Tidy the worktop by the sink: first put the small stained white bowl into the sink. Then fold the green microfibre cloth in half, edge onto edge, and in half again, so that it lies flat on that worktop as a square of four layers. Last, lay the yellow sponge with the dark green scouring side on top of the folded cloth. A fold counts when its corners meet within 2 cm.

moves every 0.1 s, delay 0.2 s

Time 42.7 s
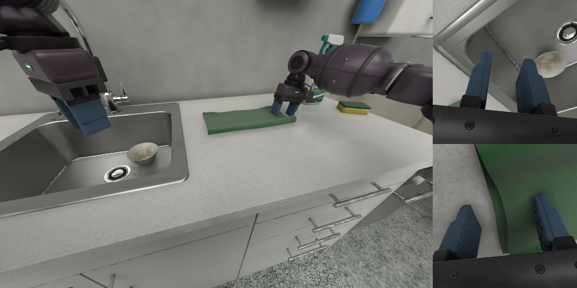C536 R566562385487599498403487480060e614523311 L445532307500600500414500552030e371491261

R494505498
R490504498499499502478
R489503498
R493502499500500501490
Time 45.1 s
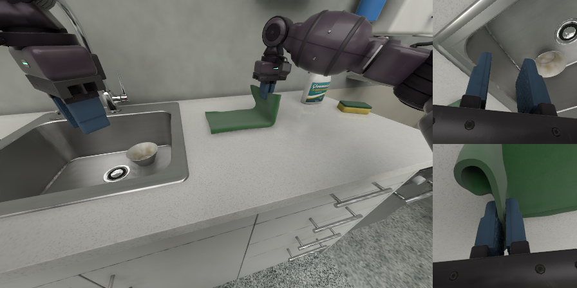C536 R542542379500600500402500479007e602516318 L445531306500600500414500552030e371490260

R457497489e476496510
R459504490e476500510
R467509492e480504509
R477507495
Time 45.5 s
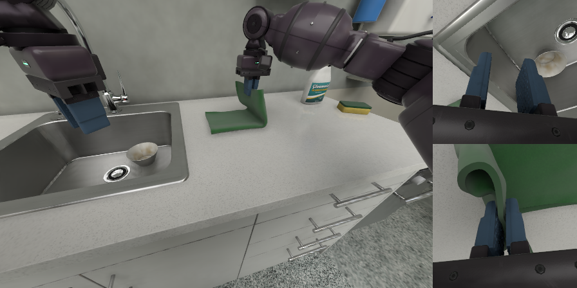C536 R526539375500600500402500479007e593514323 L445531306500600500414500552030e371490261

R489504497
hold
hold
hold
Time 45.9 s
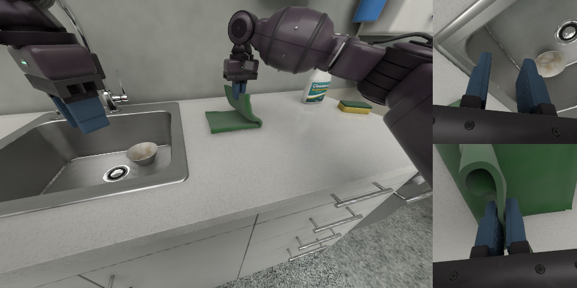C536 R518541373500600500402500479007e587515325 L445531306500600500414500552030e371490260

hold
R500500500
hold
R500500500
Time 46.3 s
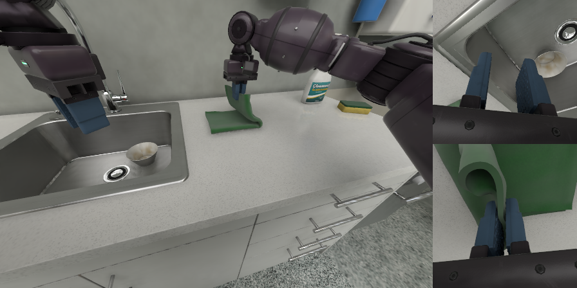C536 R518541373499600500402499479007e587515325 L445531306500600500414500552030e371490260

hold
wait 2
R495505499
R488511497
R480518495
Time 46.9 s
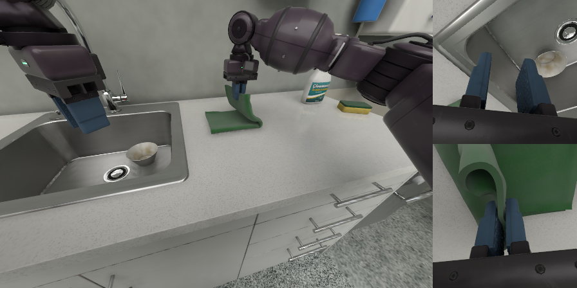C536 R518541373499600500402499479007e587515325 L445531306500600500414500552030e371490260

R475522494500500499500
R475523494
R477521494
R482516495
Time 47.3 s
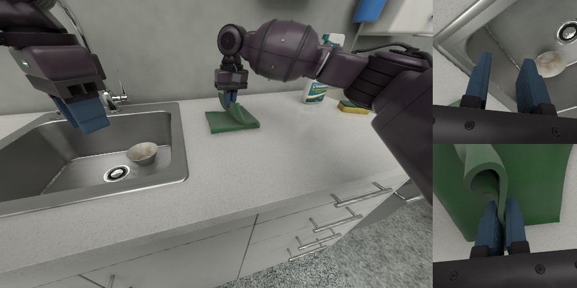C536 R510549371500600500402500479007e583518327 L445531306500600500414500552030e371490260

R486512496500500500529
R493507498
hold
hold
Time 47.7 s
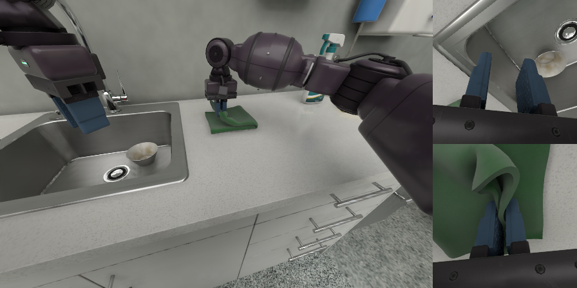C536 R503555370500600500402500479007e578522329 L445531306500600500414500552030e371490260

hold
hold
R500499500
R500493500e500493499
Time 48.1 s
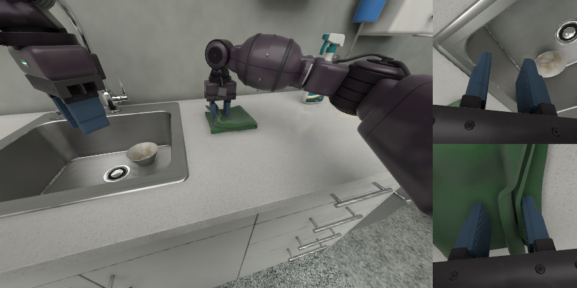C536 R503555370500600500402500479036e577522329 L445531306500600500414500552030e371490260

R499485498
R499480489
R498483478
R497496472
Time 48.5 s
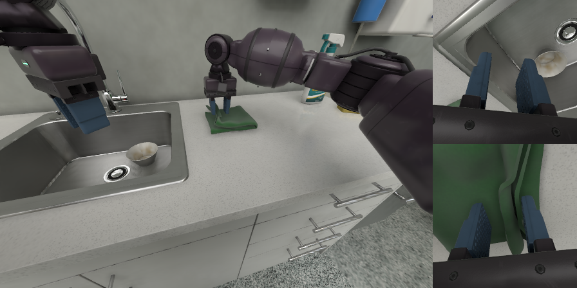C536 R503551369500600500402500479036e577520329 L445531306500600500414500552030e371490260

R497509471
R498520481
R500522492
R500521499
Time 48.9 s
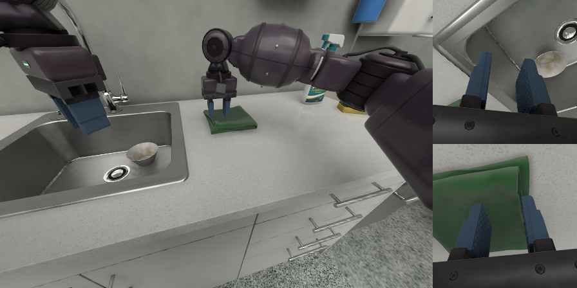C536 R501551358500600500402500479036e580519328 L445532306500600500414500552030e371490261

R500517500
R499510500
R500503500
R500492500e501492499
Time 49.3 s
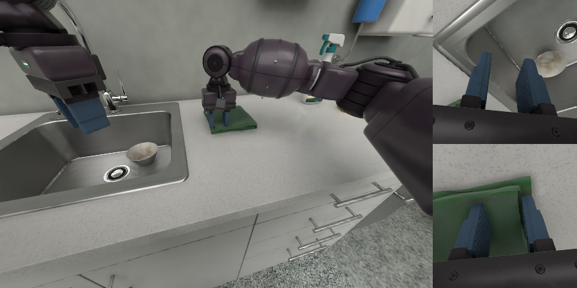C536 R501559357500600500402500479036e581523328 L445531306500600500414500552030e371490260

R500482500
R500470500
R500465500
R500469500
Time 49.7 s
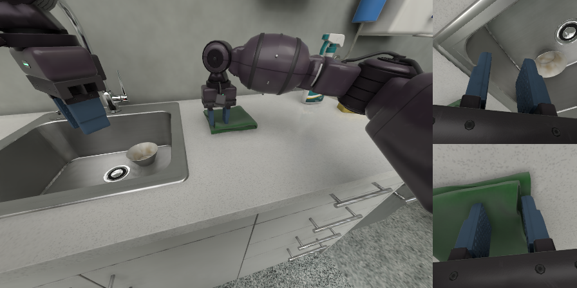C536 R501554357500600500402500479036e581521328 L445532306500600500414500552030e371490260

R499477500
R500487500
hold
hold
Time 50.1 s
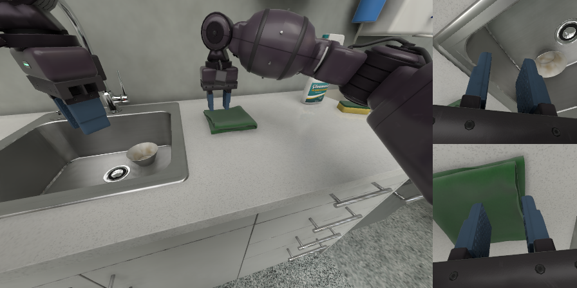C536 R501543357500600500402500479036e580516328 L445532307500600500414500552030e371490260

hold
R509500503500498499500
R521500506499495499505
R536500510498492498500
R546500513498490496509e529496490
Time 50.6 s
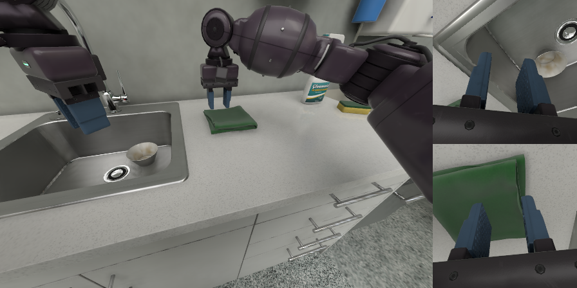C536 R503542358501600500402501478036e581516327 L445532306500600500414500552030e371490260

R553499516498489495500
R556499517497489495504
R557499517497488495500e529492485
R557499516497488494504e527487484
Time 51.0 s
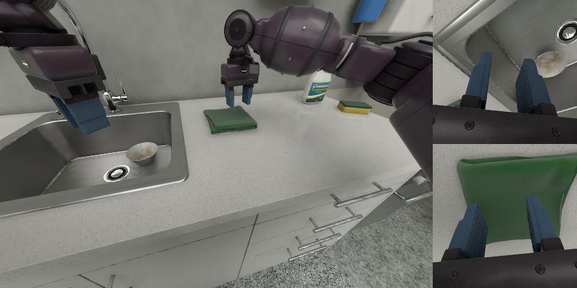C536 R520542362506600497406504466045e591515323 L445531306500600500414500552030e371490260

R557497516498488494500e524488485
R557499516497488494504
R557500517497487495500
R557499516497487495504
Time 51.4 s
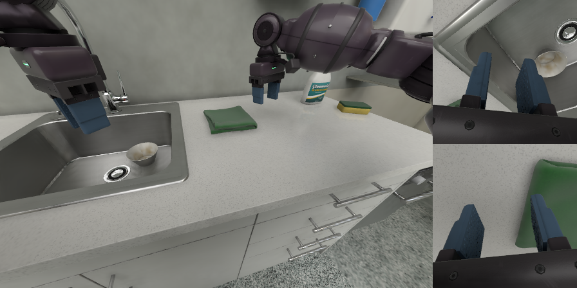C536 R543541369513599495414509450053e602511317 L445532307500600500414500552030e371490261

R557498516498487494500
R556499517498488494504
R556500517497488494500e512497490
R557499517497487495504e510496492
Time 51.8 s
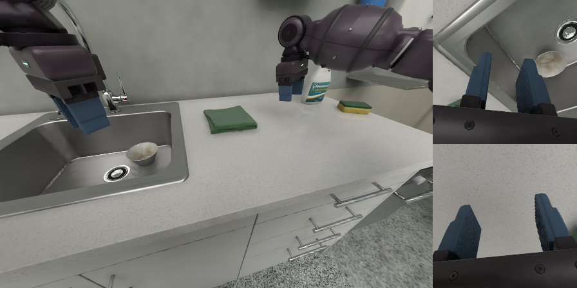C536 R567541375522597494425512435061e610511312 L445531306500600500414500552030e371490260

R557497517498487495500e509498493
R557499517498487494504e507498494
R556500517498488494500
R556499517498488494504
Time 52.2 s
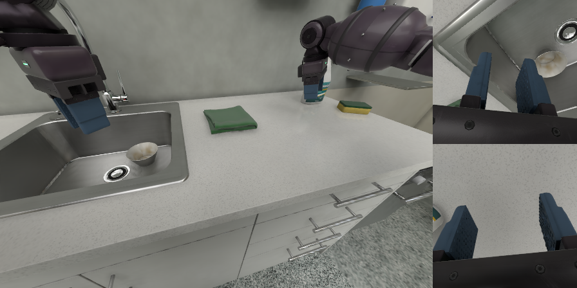C536 R591540382529595494439514422069e615510308 L445531306500600500414500552030e371490260

R556498517498488495500
R556499517497488495504
R555500518498488495500
R553503517498489495500
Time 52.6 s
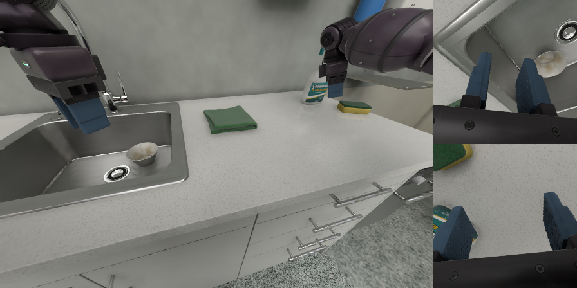C536 R614540388537593496455515412077e616511307 L445532306500600500414500552030e371490260

R548509515499492496500
R541516513500495497500
R530517510
R519515507
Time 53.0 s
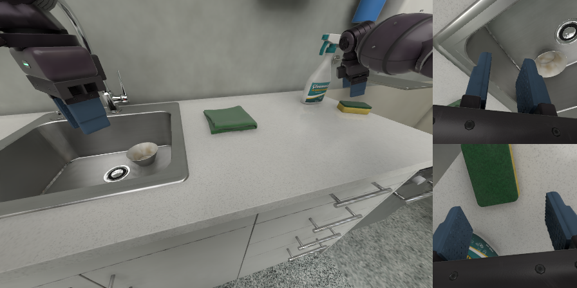C536 R636541394543590499469513406081e614513309 L445532306500600500414500552030e371490260

R509508504
hold
hold
hold
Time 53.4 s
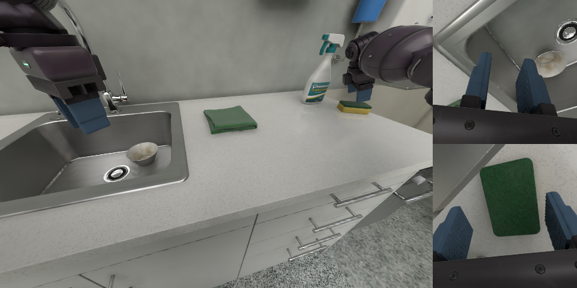C536 R646547397544590500471514405081e611516312 L445532306500600500414500552030e371490260

R500500501
R500501501
R501506499499499500500
R503513497499498500500e507501495
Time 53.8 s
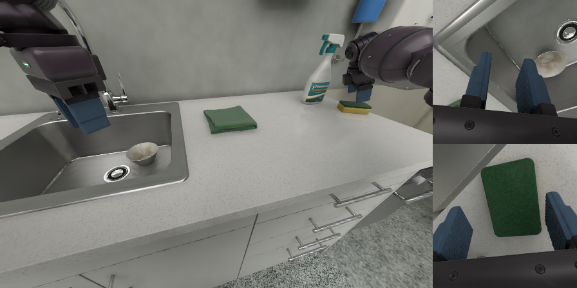C536 R646547397544590500471514406081e611516312 L445532306500600500414500552030e371490260

R504519498
R504522499
R502520500
R503516499500500500471
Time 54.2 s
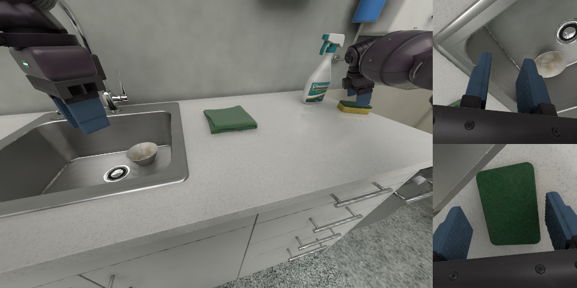C536 R647551396544590500472514405081e612516311 L445531306500600500414500552030e371490260

R501510500
R500505500
hold
hold
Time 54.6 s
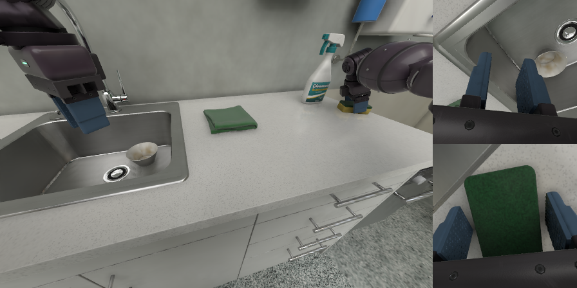C536 R648558396544590500472514405081e613519311 L445531306500600500414500552030e371490260

hold
R500499500
R500494500
R500485500
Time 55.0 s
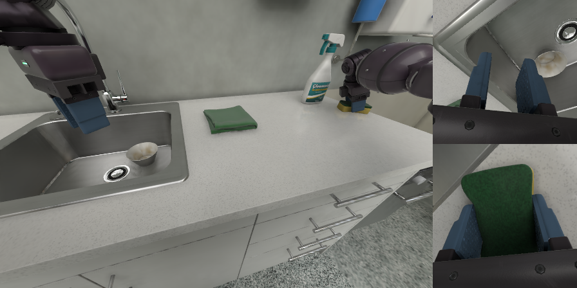C536 R648558396544590500472514405054e613519311 L445531306500600500414500552030e371490260

R498473499
R494467499
R486467497
R478473496
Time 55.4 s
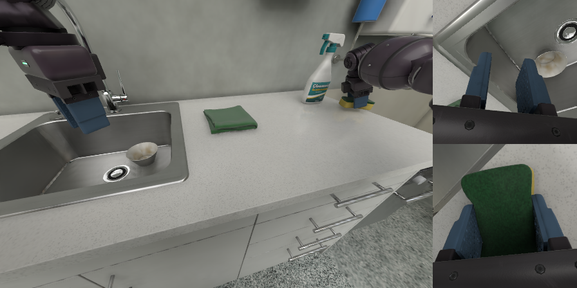C536 R647553396544590500472514405054e613517311 L445531306500600500414500552030e371490260

R478481496
R483488497
R491495499
hold
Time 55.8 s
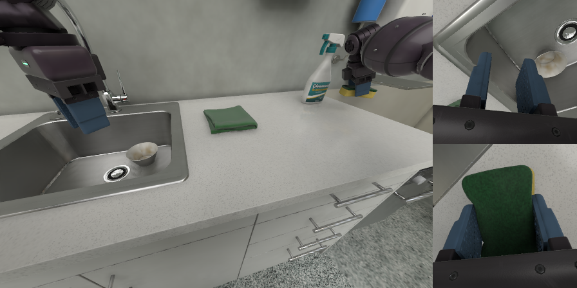C536 R640541395544590500473514405054e614512309 L445531306500600500414500552030e371490260

hold
hold
R491500498500499500500
R480500496500497500500e506494494
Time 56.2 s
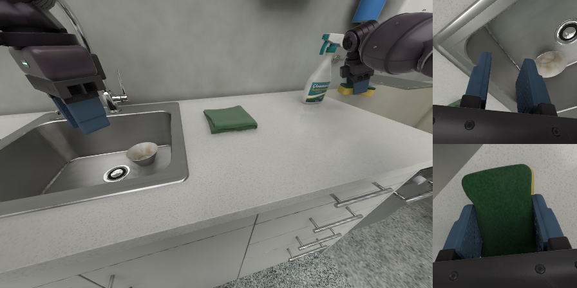C536 R638540394544590500472514405054e614512309 L445531306500600500414500552030e371490260

R467499494499496500500
R458498492499495500500
R449500491498494501500
R446500490498494501500
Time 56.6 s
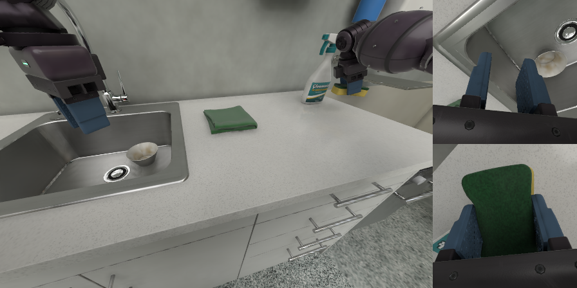C536 R628540393544590501476513404054e616511307 L445531306500600500414500552030e371490261

R445499489498494500500
R445499489498494500500
R445500490498494501500e489497509
R445500490498494501500
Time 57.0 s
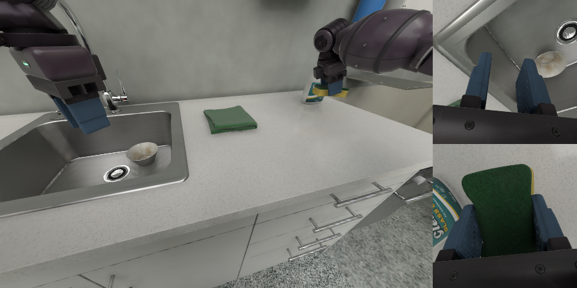C536 R606539389544590503485511402054e616510307 L445531306500600500414500552030e371490261

R445499489498494500500
R445499489498494500500
R445500490498494500500e480497513
R445500490498494501500e477490513
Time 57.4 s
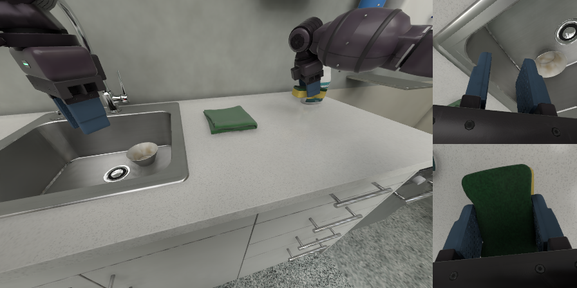C536 R583539385544590505494509401054e611510311 L445531306500600500414500552030e371490261

R444499489498494501500e474481511
R445498489498494500500e471480511
R445498489498494500500e469480510
R445500490498494500500e467485511
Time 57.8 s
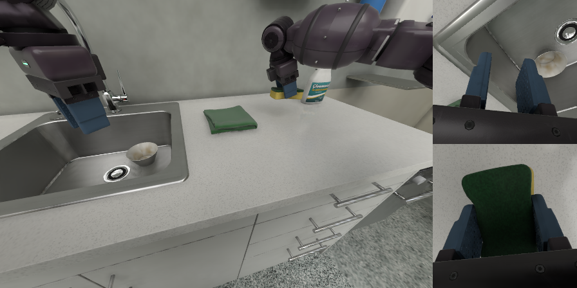C536 R561539381543590506502506400054e602506316 L445531306500600500414500552030e371490260

R445500490498494500500e466489511
R445500489498493500500e464489510
R446499489498493501500e463488508
R447500489498494501500e462493508
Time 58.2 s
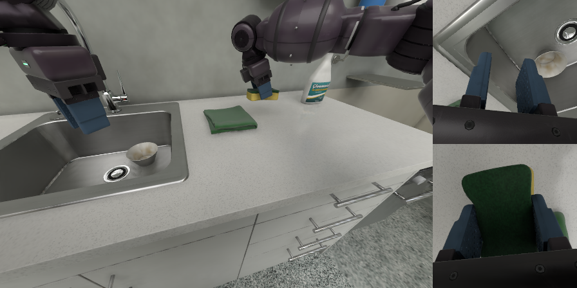C536 R538539377543590507511503401054e589499321 L445531306500600500414500552030e371490260

R451507490498495500500e463499508
R457517492498495500500
R474527496
R489531498
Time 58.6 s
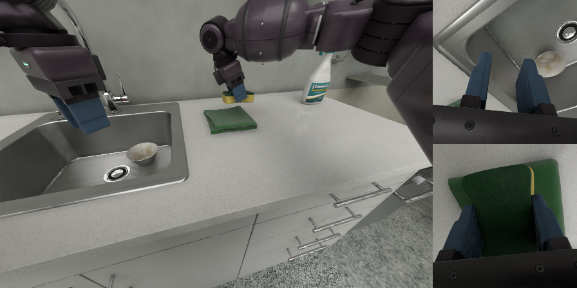C536 R517541373542590508519500402054e573497325 L445532306500600500414500552030e371490261

R499528499
R500520500
R500510500
hold
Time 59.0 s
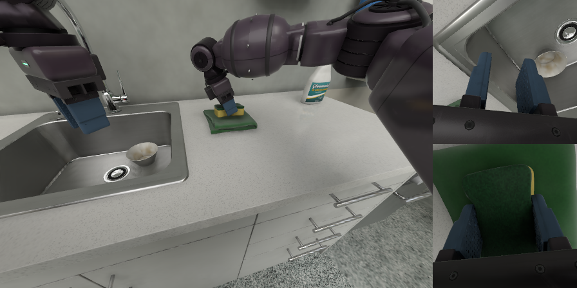C536 R512552372541591509521500402054e568502327 L445531306500600500414500552030e371490260

hold
hold
hold
hold
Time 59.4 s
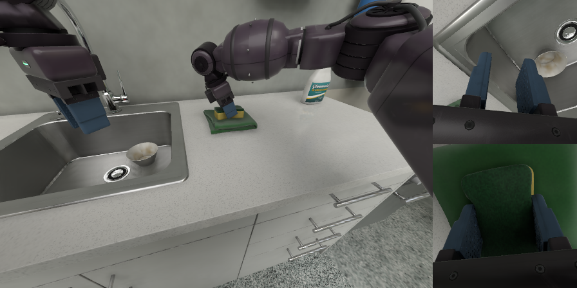C536 R512553372541591509521500402054e568503327 L445532306500600500414500552030e371490261

R501500500500500500528
hold
hold
hold
hold
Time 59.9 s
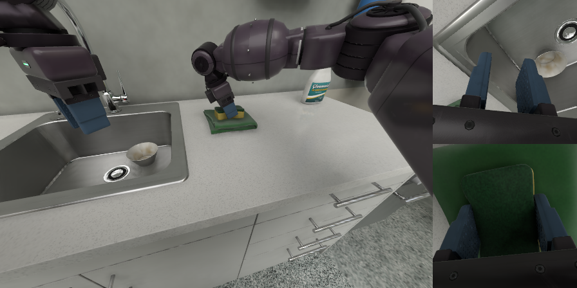C536 R512554372541591509521500402065e568503327 L445532306500600500414500552030e371490260

hold
R499496500
R498488500
R498476499e498486496
R500466499
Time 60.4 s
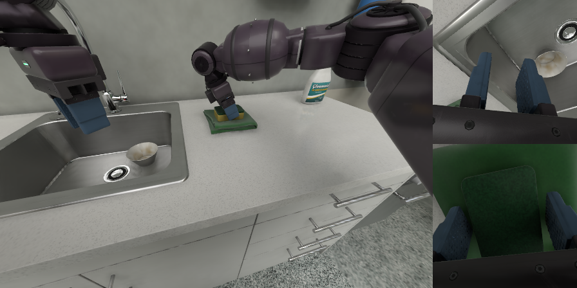C536 R512553372541591509521500402082e568503327 L445532306500600500414500552030e371490260

R510462500
R525466503
R538471505
R546474505e536490488
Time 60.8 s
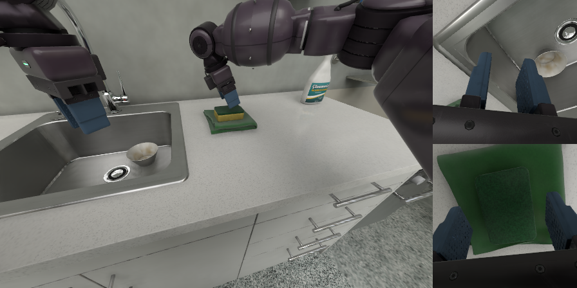C536 R513541372541591509521500402082e569497326 L445532307500600500414500552030e371490261

R547476504e535490487
R546478505e532492487
R538483505e526496489
R528488504e518497492
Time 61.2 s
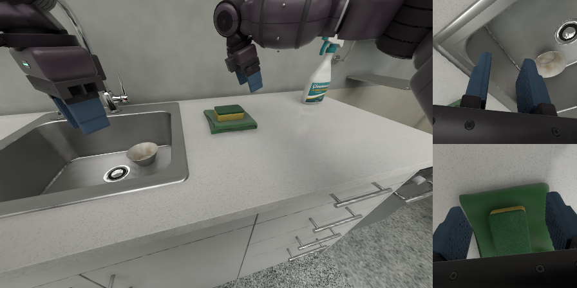C536 R530530374541591509521500402082e582493321 L445532306500600500414500552030e371490261

R516492502
R507496500
hold
hold
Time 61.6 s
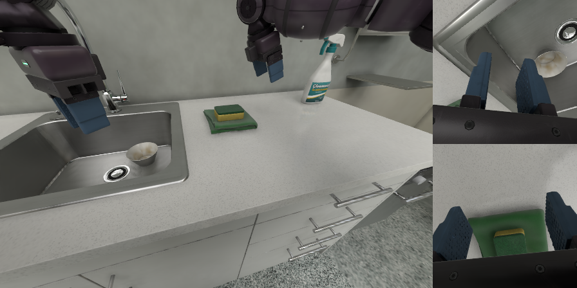C536 R543524375541591509521500402082e590491317 L445531306500600500414500552030e371490260

hold
hold
hold
hold
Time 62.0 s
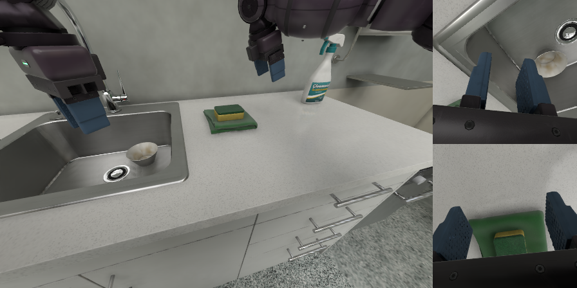C536 R543524375541591509521500402082e591491317 L445531306500600500414500552030e371490260

hold
hold
hold
hold
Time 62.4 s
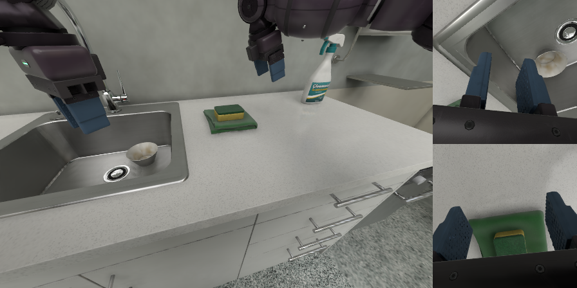C536 R543524375541591509521500402082e590491317 L445531306500600500414500552030e371490260

done
